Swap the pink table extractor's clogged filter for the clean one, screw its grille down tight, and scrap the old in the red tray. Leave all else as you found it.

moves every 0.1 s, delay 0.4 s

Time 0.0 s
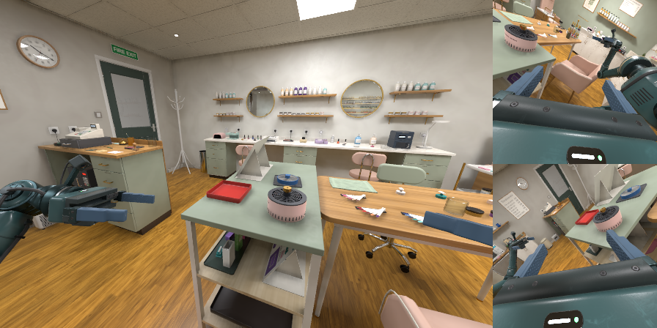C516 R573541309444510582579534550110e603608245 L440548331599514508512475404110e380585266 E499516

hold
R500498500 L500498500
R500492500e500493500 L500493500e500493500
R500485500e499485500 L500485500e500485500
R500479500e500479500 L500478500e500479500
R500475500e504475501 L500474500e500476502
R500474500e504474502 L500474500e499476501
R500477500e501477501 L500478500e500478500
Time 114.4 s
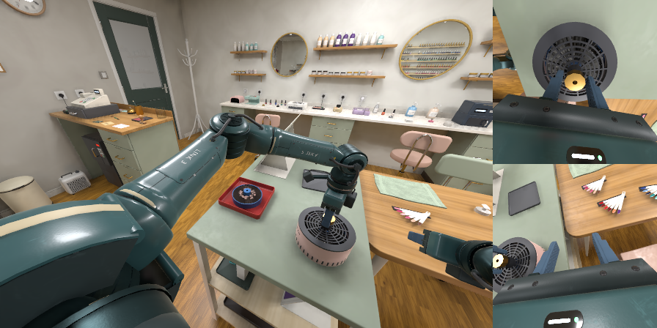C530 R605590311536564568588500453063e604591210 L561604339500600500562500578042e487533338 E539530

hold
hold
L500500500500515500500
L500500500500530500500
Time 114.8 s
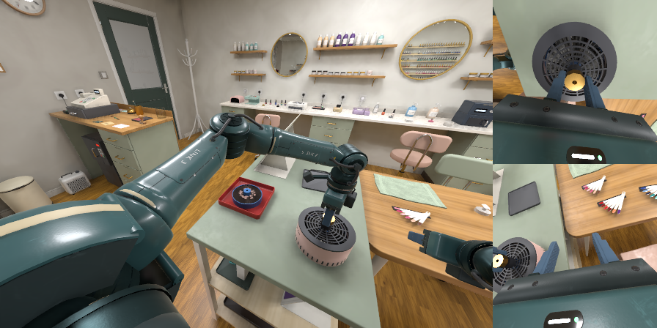C530 R605590311536564568588500453063e604591210 L561604339500600500562500578034e487533338 E539530

L499500500501544500500
L499500499501552500500
L499500499501556500500
L499500499501557500500
L499500499501558499500e499501501
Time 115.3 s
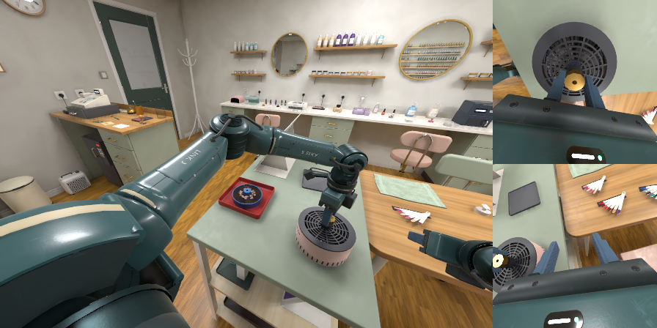C530 R605590311536564568588500453063e604591210 L561604339500600500577500564034e487533338 E539530

L498500499501558499500
L498500499500558500500
L498500499500557500500
L498500499500557500500
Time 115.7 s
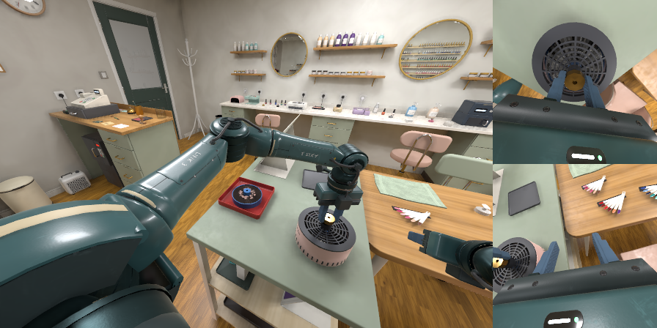C531 R605590311536564568588500453063e603591210 L561604339500600500600500490034e487535338 E539530

L498500500501557500500
L497500500501558500500
L497500500501558500500
L497500500501557500500
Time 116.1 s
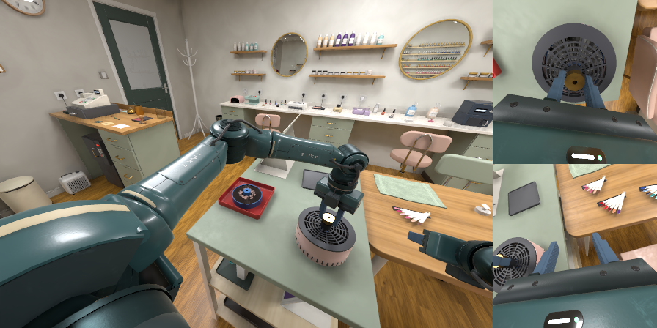C531 R605590311536564568588500453063e603592210 L561604339500600500559500419034e487536339 E539530

L498500500501557500500e500498500
L498500501501558500500
L498500501501557500500
L498500501501557500500
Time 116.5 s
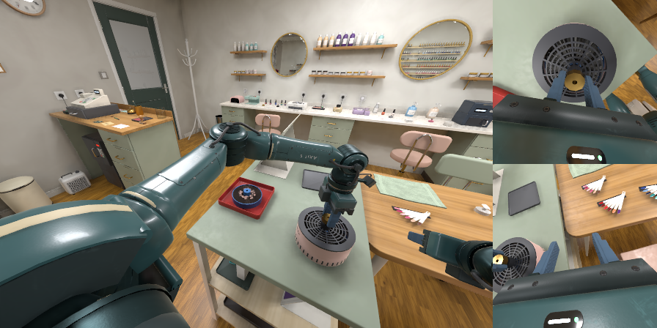C531 R605590311536564568588500453063e603592210 L561604339500600500479500402034e486538339 E539530

L498500501501557499500
L498500501501558499500
L499500501501558499500
L499500501501557499500
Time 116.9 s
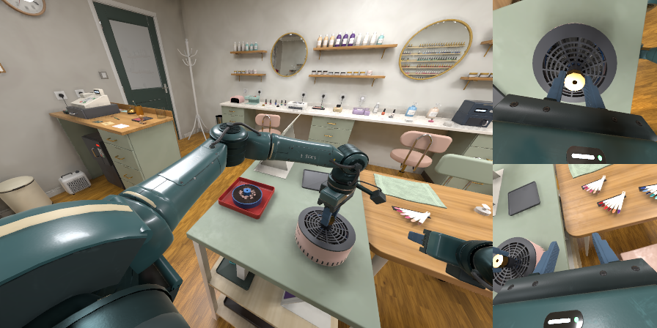C530 R605590311536564568588500453063e603591210 L561604339500600499413499450034e487538339 E539530

L499500501501555499500
L499500501501544499500
L500500501501530499514
L500500501500515499508
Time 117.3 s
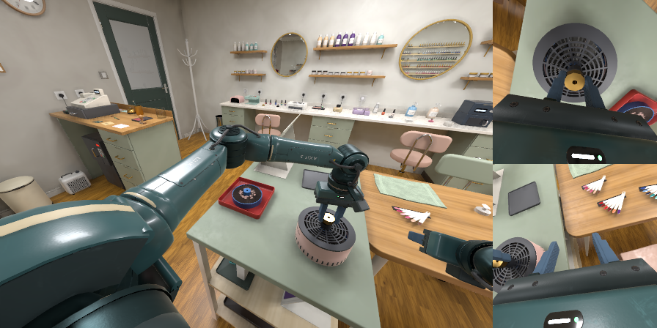C530 R605590311536564568588500453063e604591210 L561604339499600499405499531034e487540339 E539530

L500500501500505499500
hold
hold
hold
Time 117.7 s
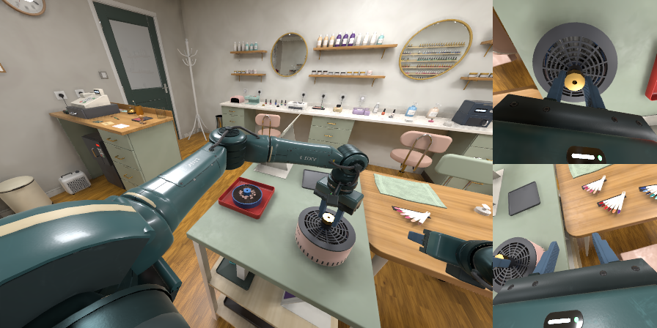C530 R605590311536564568588500453063e604591210 L561604339499600500444500583038e486541339 E539530

hold
hold
L500500500500496500500
L500500500500477500500e500496500
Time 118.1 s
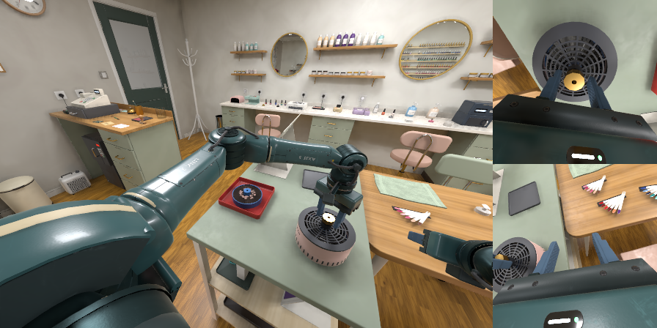C530 R605590311536564568588500453063e604591210 L561604339500600500446500584048e486541340 E539530

Re500499499 L500500500500456500500
L500500499500445500500
L500501499499443500500e502496499
L500499500499442500500
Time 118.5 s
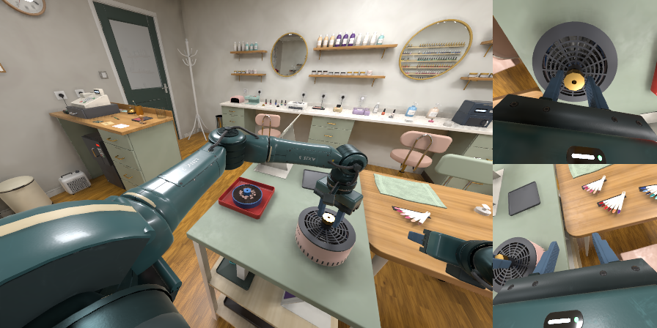C530 R605590311536564568588500453063e604591210 L561604339500600500444500583042e486541340 E539530

L500500500499442500500
L500499500500443500500
L500500500500443500500
L500500500499443500500
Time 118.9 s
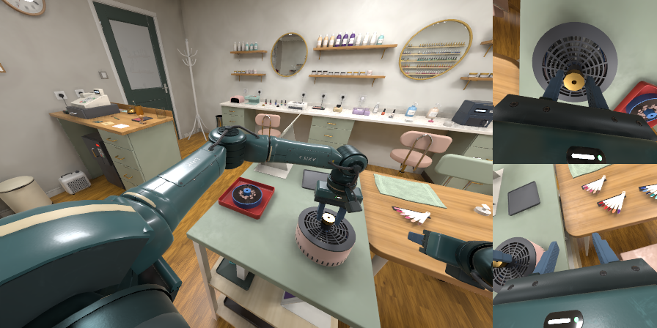C531 R605590311536564568588500453063e604591210 L561603339500600500401500515042e486538339 E539530

L500500500499442500500
L500500501500442500500
L500500500500443500500
L500500500499443500500
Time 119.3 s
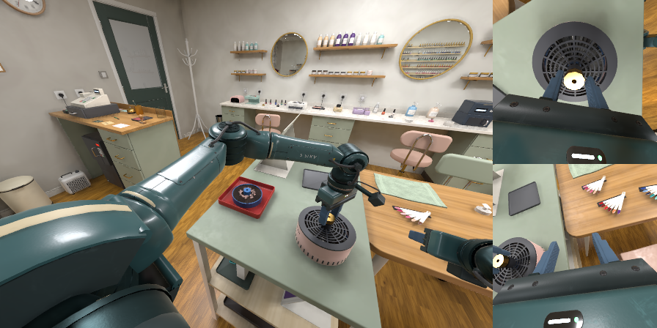C530 R605589311536564568588500453063e604591210 L561603339500600501416500445042e486538339 E539530

L500500500499442500500
L500500500500443500500
L500500500500443500500
L500500500499443500500e502493499
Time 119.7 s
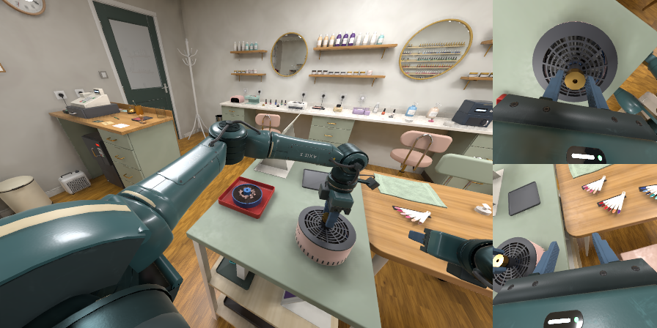C530 R605589311536564568588500453063e604591210 L561603339500600500496500400042e486537339 E539530

L500500500499443500500
L500500500500443501500
L500501500500443501500
L500500500500443500500
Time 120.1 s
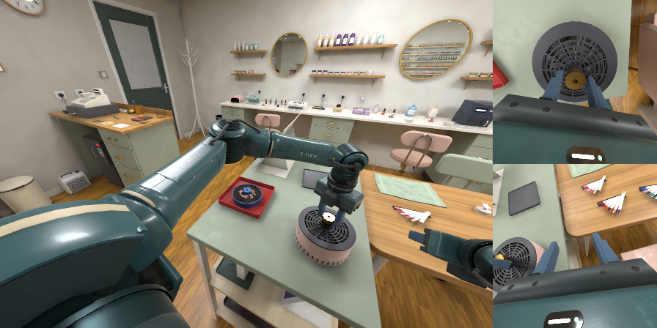C530 R605589311536564568588500453063e604591210 L561603339500600500563500423042e486536339 E539530

L500499500499442499500
L500499500499442500500
L500500500499447501500
L500501500500466500500
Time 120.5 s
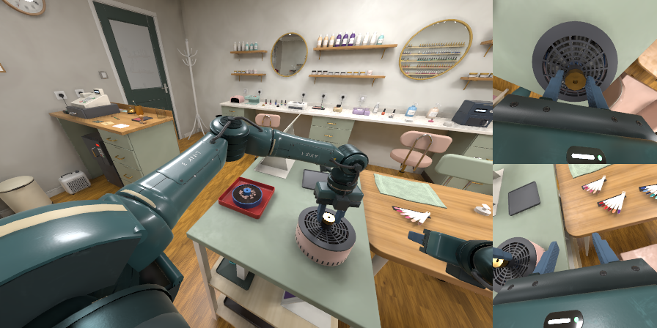C530 R605590311536564568588500453063e604591210 L561604339500600500600500495042e487534338 E539530

hold
L500500500500498500500
L500499500500500500460
L500500500500500500460
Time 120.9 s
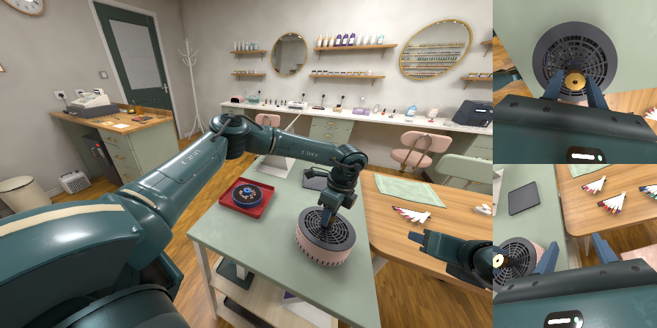C530 R605590311536564568588500453063e604591210 L561604339500600500572500570042e487533338 E539530

L500500500500500500460
hold
hold
hold
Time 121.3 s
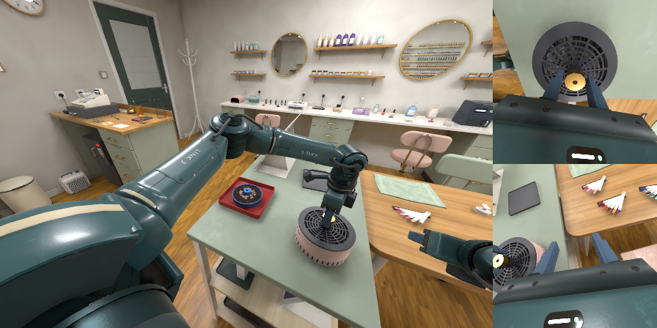C530 R605590311536564568588500453063e604591210 L561604339500600500563500578040e487533338 E539530

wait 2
L500501499500522500500
L500502499500543500500
L499503499500551500500
L499503499501552500500
L499504499501552500500
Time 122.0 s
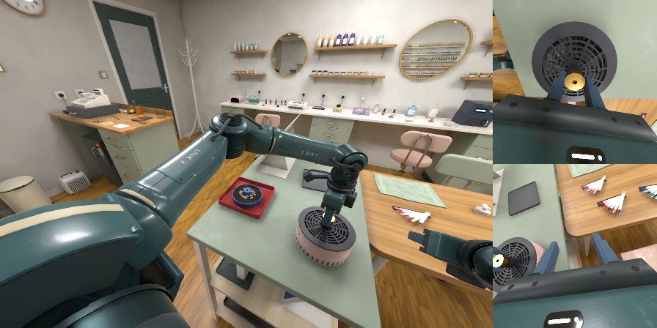C531 R605590311536564568588500453063e604591210 L561604339500600500563500578034e487532338 E539530

L499505499501552500500
L499505499500553500500e499504501
L499505499500553500500e498503501
L498505499500553500500e498503501
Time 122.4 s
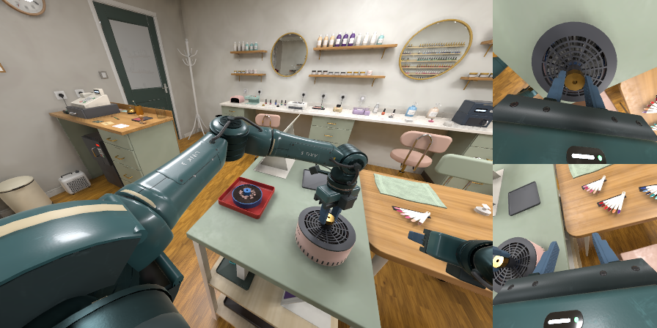C530 R605590311536564568588500453063e604591210 L561604339500600500598500522034e487535339 E539530

L498505499500552500500
L498505499500553500500
L498505499501553500500
L498505500501553500500
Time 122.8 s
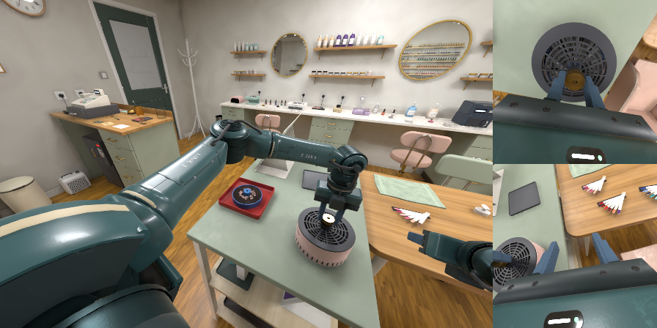C530 R605591311536564568588500453063e604592210 L561605339500600500586500449034e487537339 E539530

L498505500501552500500
L498505500501552501500
L498505500501553501500
L498505500501552500500
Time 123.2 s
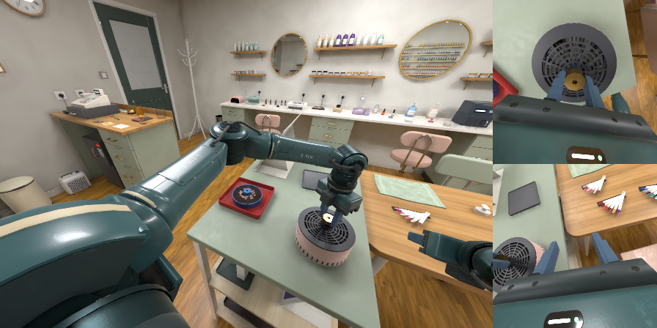C530 R605590311536564568588500453063e604592210 L561604339500600500528500404034e487537339 E539530

L498505500501550500500
L498505501501539500500
L498505501501526500500
L498505501501519500500e501498500
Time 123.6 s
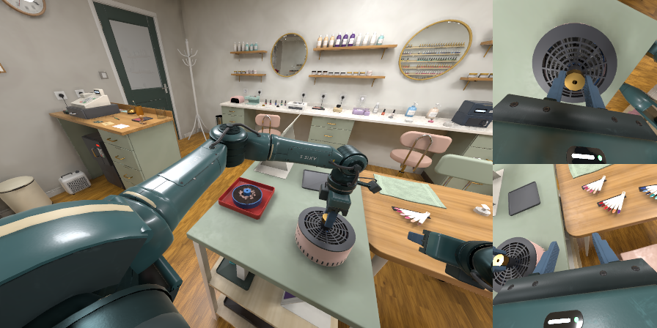C530 R605590311536564568588500453063e604592210 L561604339500600500454500411034e487539339 E539530

L498505501501518500500e501497500
L498505501501518500500e498501501
Re500500500 L498505501501518500500
L498505501501518500500
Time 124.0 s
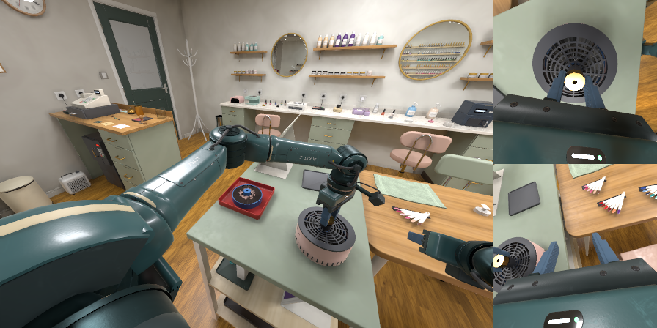C530 R605590311536564568588500453063e604592210 L561604339500600499412500452034e487539339 E539530

L499505501501518500500
L499505501501518500500
L499505501501518500500
L499505501501514500500
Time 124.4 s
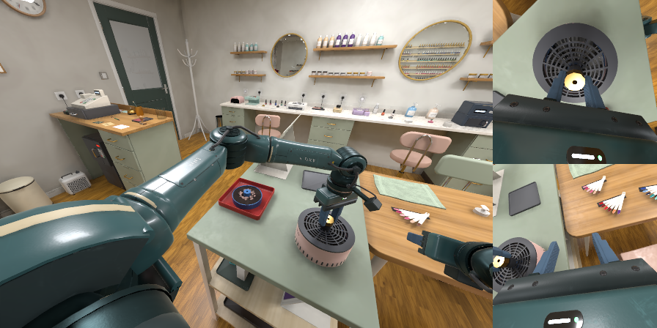C530 R605591311536564568588500453063e604592210 L561605339500600499404500473034e487540339 E539530

L499505501501510500500
L499505501500508500500
L499505501500507500500
L499505501500507500500
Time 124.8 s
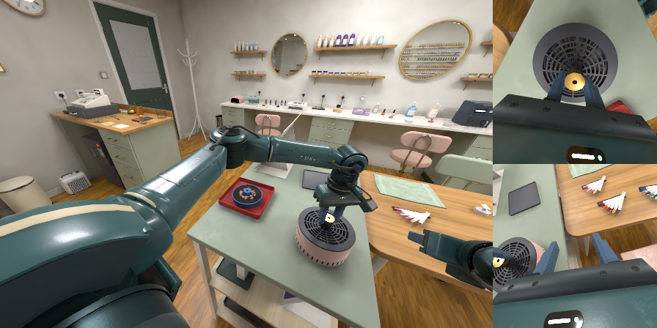C530 R605590311536564568588500453063e604591210 L561604339500600500400500499034e487540339 E539530

L500501501500500500500
hold
hold
hold
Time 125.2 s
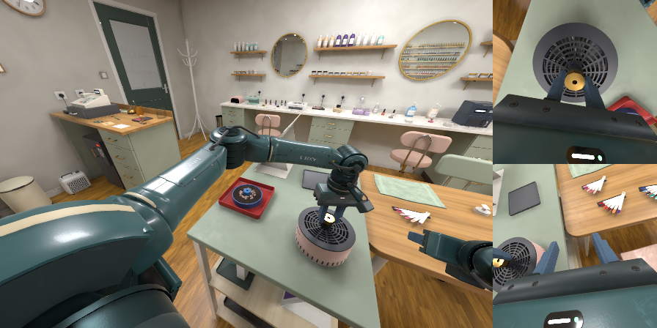C530 R605590311536564568588500453063e604592210 L561604339500600500400500507034e487540340 E539530

hold
L500500500500498500530
hold
hold
hold
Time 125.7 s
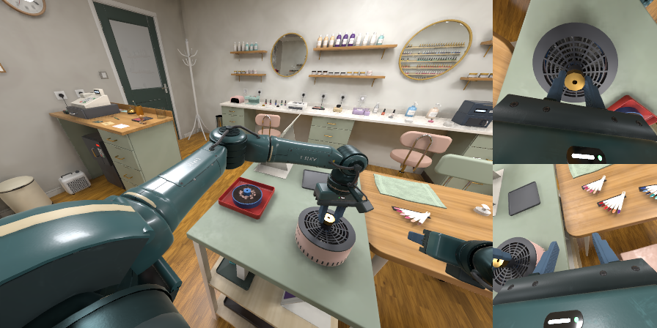C530 R605590311536564568588500453063e604591210 L561604339500600500400500508034e487540339 E539530

hold
hold
hold
L500493500500495500500
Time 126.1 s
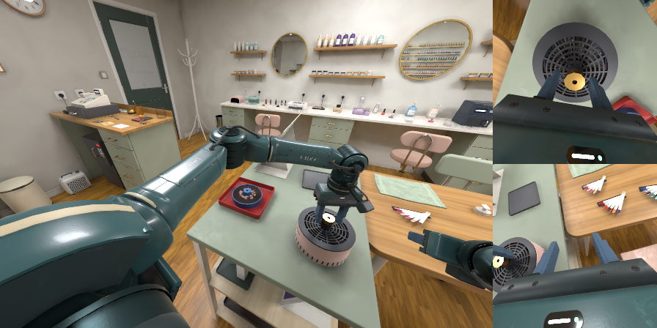C530 R605590311536564568588500453063e604591210 L561604339500600500400500506057e487540339 E539530

L500484501500487500500
L498476503501478498500
L494475506502470497500
L490478512503465495500
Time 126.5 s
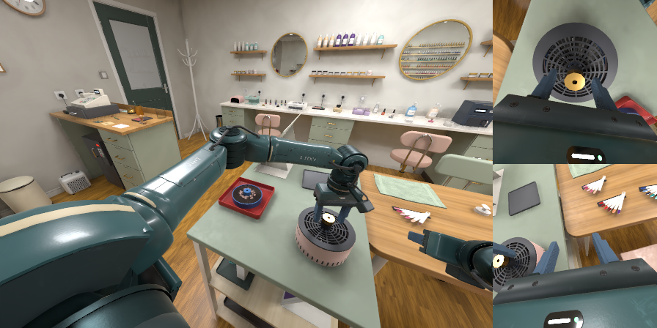C530 R605590311536564568588500453063e604591210 L561604339500600500400500506064e486540339 E539530

L486486516504463493500
L484492518504464491500
L483495519504465489500
L482497520504465488500
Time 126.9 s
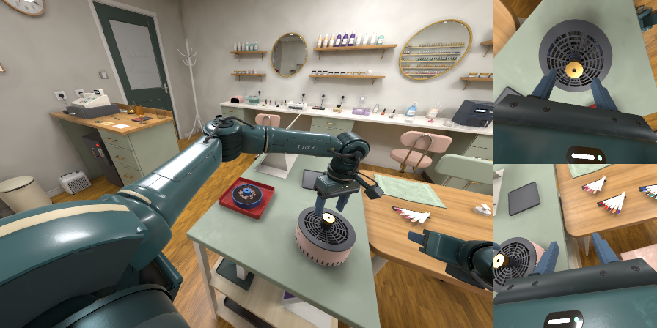C530 R605590311536564568588500453063e604591210 L559595341503600503405503470064e484536340 E539530

L481498520503465488500
L481498520502466487500
L482498520501466486500e470499502
L482498521501467485500
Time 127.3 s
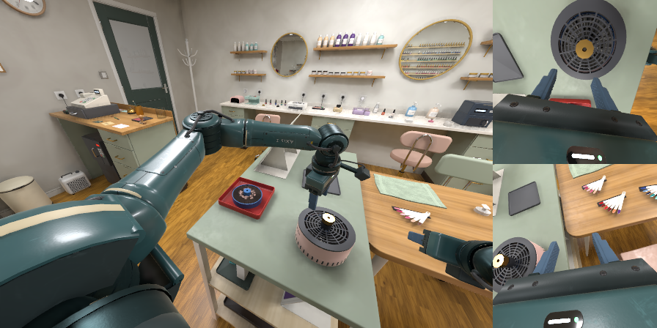C530 R605590311536564568588500453063e604591210 L552591350515598515439521423064e469533344 E539530

L482497521501467484500
L481498520500468483500
L481498520499468482500
L481497520498469481500
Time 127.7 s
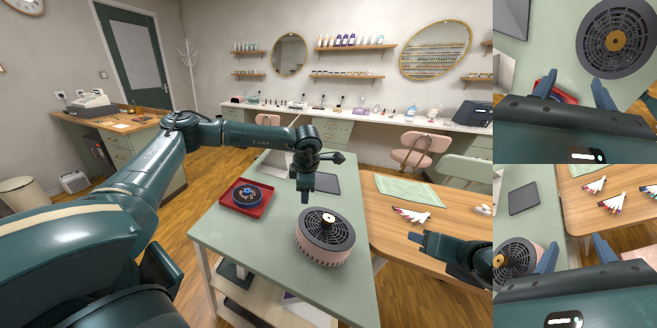C530 R605590311536564568588500453063e604591210 L545590357523594525482530406064e459533345 E539530

L481497520498470481500
L482497520497471480500
L483498519497473480500
L486498515498478484500
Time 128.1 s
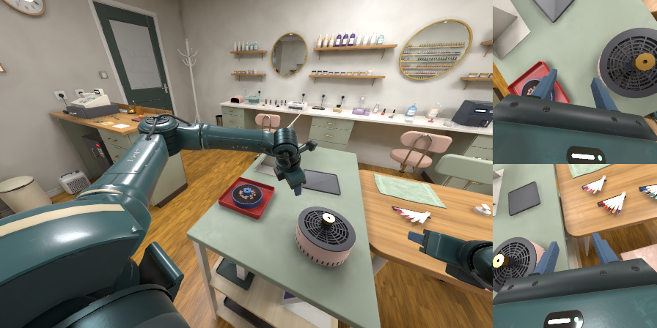C530 R605590311536564568588500453063e604591210 L537589366531587538533528410064e446535345 E539530

L490499510498485489500
L496499505499492494500e493498498
L498500502
hold
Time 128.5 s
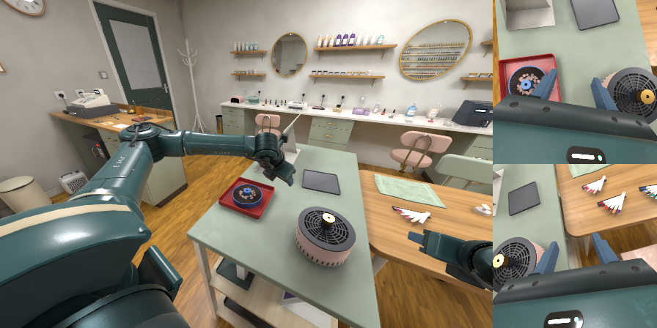C530 R605590311536564568588500453063e604591210 L529588374537579549572509431064e435540343 E539530

L500500500
hold
hold
hold
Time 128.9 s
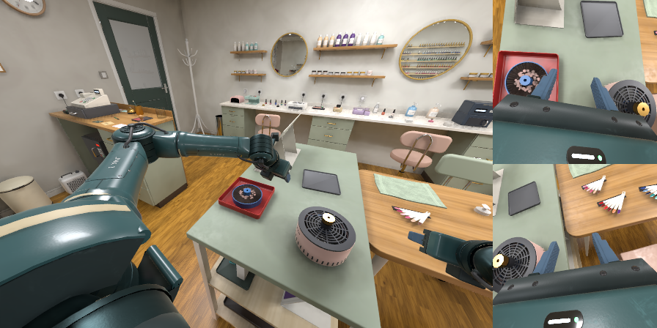C530 R605590311536564568588500453063e604591210 L528587376538576552579502439064e432540342 E539530

hold
hold
hold
hold
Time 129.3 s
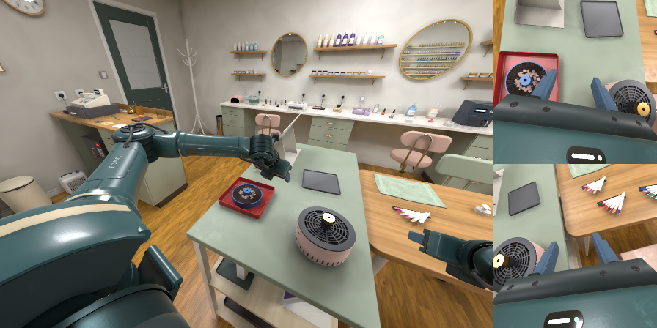C530 R605590311536564568588500453063e604591210 L528587376538577552579503439064e432540342 E539530

hold
hold
